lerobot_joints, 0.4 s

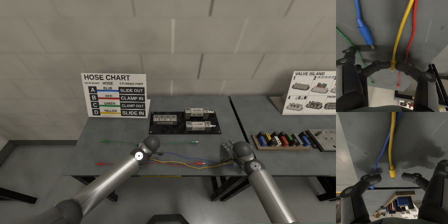R joints -11 22 -2 105 -6 -82 -3, 444 -397 13, 21 -32 -92, 94 33 10, 42, tips 0 -31 129, 23 100 131, 0 28 130, -23 102 129. L joints 15 16 -49 93 6 -101 35, 468 145 14, 13 36 -92, -99 10 -11, 7, tips 0 15 129, 23 -84 142, 0 -10 131, -23 -82 143. Torso joints 910. Base. Camera 131 -3 784, 66 -2 -75, -3 -100 0
{"right_j1.pos": -11.4, "right_j2.pos": 22.2, "right_j3.pos": -2.4, "right_j4.pos": 104.7, "right_j5.pos": -5.9, "right_j6.pos": -81.7, "right_j7.pos": -3.2, "right_grip.pos": 33, "right_thumb_x.pos": 0.0, "right_thumb_y.pos": -31.5, "right_thumb_z.pos": 128.9, "right_index_x.pos": 23.0, "right_index_y.pos": 100.2, "right_index_z.pos": 131.4, "right_middle_x.pos": 0.0, "right_middle_y.pos": 28.1, "right_middle_z.pos": 130.4, "right_ring_x.pos": -23.0, "right_ring_y.pos": 102.4, "right_ring_z.pos": 129.3, "left_j1.pos": 14.8, "left_j2.pos": 16.3, "left_j3.pos": -48.6, "left_j4.pos": 92.9, "left_j5.pos": 5.9, "left_j6.pos": -100.7, "left_j7.pos": 34.5, "left_grip.pos": 6, "left_thumb_x.pos": 0.0, "left_thumb_y.pos": 15.1, "left_thumb_z.pos": 128.7, "left_index_x.pos": 23.0, "left_index_y.pos": -83.9, "left_index_z.pos": 142.4, "left_middle_x.pos": 0.0, "left_middle_y.pos": -9.7, "left_middle_z.pos": 130.5, "left_ring_x.pos": -23.0, "left_ring_y.pos": -82.2, "left_ring_z.pos": 143.2, "t1.pos": 909.9, "forward.pos": 0.0, "left.pos": 0.0, "turn_left.pos": 0.0}

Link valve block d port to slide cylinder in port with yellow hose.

{"right_j1.pos": -10.0, "right_j2.pos": 22.8, "right_j3.pos": -3.8, "right_j4.pos": 103.0, "right_j5.pos": -5.8, "right_j6.pos": -81.6, "right_j7.pos": -3.0, "right_grip.pos": 22, "right_thumb_x.pos": 0.0, "right_thumb_y.pos": -23.7, "right_thumb_z.pos": 128.8, "right_index_x.pos": 23.0, "right_index_y.pos": 102.6, "right_index_z.pos": 129.0, "right_middle_x.pos": 0.0, "right_middle_y.pos": 20.4, "right_middle_z.pos": 130.4, "right_ring_x.pos": -23.0, "right_ring_y.pos": 102.3, "right_ring_z.pos": 129.4, "left_j1.pos": 14.8, "left_j2.pos": 16.2, "left_j3.pos": -48.5, "left_j4.pos": 92.8, "left_j5.pos": 5.8, "left_j6.pos": -100.8, "left_j7.pos": 34.4, "left_grip.pos": 0, "left_thumb_x.pos": 0.0, "left_thumb_y.pos": 12.0, "left_thumb_z.pos": 127.4, "left_index_x.pos": 23.0, "left_index_y.pos": -82.5, "left_index_z.pos": 143.2, "left_middle_x.pos": 0.0, "left_middle_y.pos": -3.9, "left_middle_z.pos": 127.6, "left_ring_x.pos": -23.0, "left_ring_y.pos": -82.1, "left_ring_z.pos": 143.3, "t1.pos": 909.8, "forward.pos": 0.1, "left.pos": 0.0, "turn_left.pos": 0.0}
